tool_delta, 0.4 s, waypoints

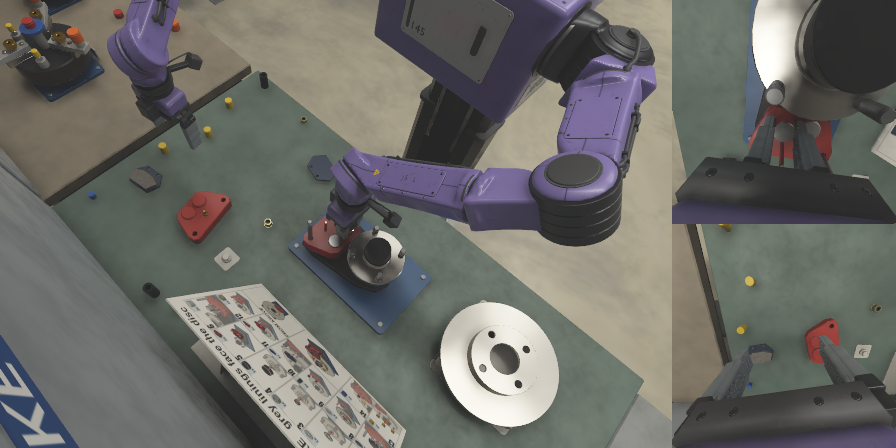R -308 717 565, 0 100 0, 83 0 -56, 93. L 64 806 387, 0 100 0, -69 0 -72, 28. Base. Camera 888, 4 90 44, 100 -5 0

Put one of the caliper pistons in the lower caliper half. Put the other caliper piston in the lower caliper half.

R500500500 L500500505500500500490 B500500500
